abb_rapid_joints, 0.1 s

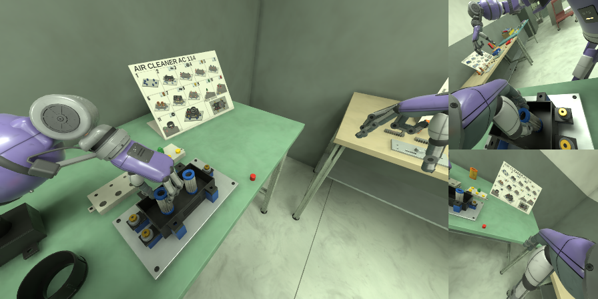R joints 109 91 -59 116 99 -71 1, 439 -350 1052, -1 0 -100, 90 43 -1, 96, tips 15 -12 123, 23 106 124, 6 106 125, -10 41 66. L joints 81 59 -43 122 102 -80 -38, 396 145 943, 1 0 -100, 5 100 0, 25, tips 16 -25 124, 24 -64 125, 6 -65 126, -10 -44 55. Torso joints 380. Base. Head 0 41. Camera 186 0 1267, 75 0 -66, 0 -100 0
T_ROB_R: MoveAbsJ [108.9,91.2,-58.5,116.5,98.9,-71.3,1.2], vmax, fine, tool0;
T_ROB_R: g_MoveTo 96.0;
T_ROB_R: Set_thumb [15.3,-12.4,123.0];
T_ROB_R: Set_index [23.2,106.4,124.0];
T_ROB_R: Set_middle [6.0,105.9,125.5];
T_ROB_R: Set_ring [-9.9,40.6,66.0];
T_ROB_L: MoveAbsJ [80.5,58.7,-42.7,121.8,101.8,-80.5,-37.7], vmax, fine, tool0;
T_ROB_L: g_MoveTo 24.8;
T_ROB_L: Set_thumb [15.5,-24.6,124.4];
T_ROB_L: Set_index [23.9,-64.1,125.5];
T_ROB_L: Set_middle [5.8,-64.8,125.6];
T_ROB_L: Set_ring [-9.8,-43.6,55.4];
Set_torso [380.4];
Set_base [0.0,0.0,0.0];
Set_head [0.1,41.2];

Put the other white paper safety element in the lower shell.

T_ROB_R: Set_thumb [15.3,-12.4,123.1];
T_ROB_R: Set_index [23.1,105.8,124.6];
T_ROB_R: Set_middle [6.0,105.7,125.4];
T_ROB_R: Set_ring [-9.9,40.6,66.1];
T_ROB_L: MoveAbsJ [79.1,59.0,-43.0,121.8,100.8,-79.5,-38.7], vmax, fine, tool0;
T_ROB_L: g_MoveTo 9.5;
T_ROB_L: Set_thumb [17.0,-38.4,121.3];
T_ROB_L: Set_index [22.9,-57.3,123.6];
T_ROB_L: Set_middle [5.6,-57.8,123.3];
T_ROB_L: Set_ring [-9.8,-43.0,55.6];
Set_base [0.0,-0.1,0.0];
